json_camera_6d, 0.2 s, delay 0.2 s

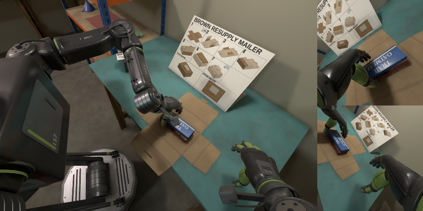R 233 180 443, 2 45 89, 24 -87 43, 83, tips 15 -2 124, 21 96 125, 4 96 125, -13 96 122, -28 98 106. L 57 54 646, 3 61 79, -71 57 -41, 84, tips 14 3 124, 21 -96 126, 4 -96 126, -13 -96 121, -28 -96 106. Base. Camera 591, 3 -59 -80
{"right": {"position": [0.233, 0.180, 0.443], "rotation": [-0.969, -0.208, 0.131, 0.245, -0.868, 0.431], "gripper": 0.083, "thumb": [0.015, -0.002, 0.124], "index": [0.021, 0.096, 0.125], "middle": [0.004, 0.096, 0.125], "ring": [-0.013, 0.096, 0.122], "little": [-0.028, 0.098, 0.106]}, "left": {"position": [0.057, 0.054, 0.646], "rotation": [0.701, 0.551, -0.453, -0.712, 0.571, -0.409], "gripper": 0.084, "thumb": [0.014, 0.003, 0.124], "index": [0.021, -0.096, 0.126], "middle": [0.004, -0.096, 0.126], "ring": [-0.013, -0.096, 0.121], "little": [-0.028, -0.096, 0.106]}, "base": [0.000, 0.000, 0.000]}

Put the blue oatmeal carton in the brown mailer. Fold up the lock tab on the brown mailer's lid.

{"right": {"position": [0.229, 0.175, 0.453], "rotation": [-0.963, -0.230, 0.143, 0.271, -0.850, 0.451], "gripper": 0.083, "thumb": [0.015, -0.003, 0.125], "index": [0.021, 0.096, 0.126], "middle": [0.004, 0.096, 0.125], "ring": [-0.013, 0.097, 0.122], "little": [-0.028, 0.098, 0.106]}, "left": {"position": [0.036, 0.012, 0.637], "rotation": [0.664, 0.586, -0.464, -0.747, 0.525, -0.407], "gripper": 0.084, "thumb": [0.015, 0.003, 0.124], "index": [0.021, -0.096, 0.126], "middle": [0.004, -0.096, 0.126], "ring": [-0.013, -0.096, 0.121], "little": [-0.028, -0.097, 0.106]}, "base": [0.000, 0.000, 0.000]}
